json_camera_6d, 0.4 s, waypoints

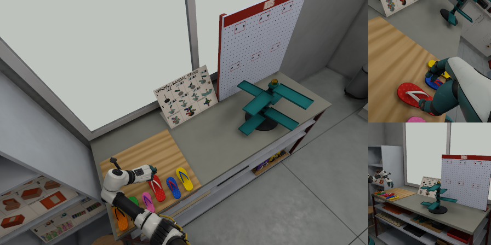R -197 281 935, 7 54 84, 84 -49 24, 48, tips 14 15 124, 24 79 126, 6 79 126, -9 40 66, -21 39 60. Base. Camera 1025, -12 -60 -79
{"arm": {"position": [-0.197, 0.281, 0.935], "rotation": [-0.537, -0.690, 0.486, 0.841, -0.485, 0.241], "gripper": 0.048, "thumb": [0.014, 0.015, 0.124], "index": [0.024, 0.079, 0.126], "middle": [0.006, 0.079, 0.126], "ring": [-0.009, 0.040, 0.066], "little": [-0.021, 0.039, 0.060]}, "base": [0.000, 0.000, 0.000]}

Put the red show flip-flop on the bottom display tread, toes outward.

{"arm": {"position": [-0.176, 0.314, 0.958], "rotation": [-0.490, -0.723, 0.487, 0.869, -0.449, 0.208], "gripper": 0.048, "thumb": [0.015, 0.015, 0.124], "index": [0.024, 0.079, 0.126], "middle": [0.006, 0.078, 0.125], "ring": [-0.010, 0.040, 0.066], "little": [-0.021, 0.039, 0.060]}, "base": [0.000, 0.001, 0.001]}
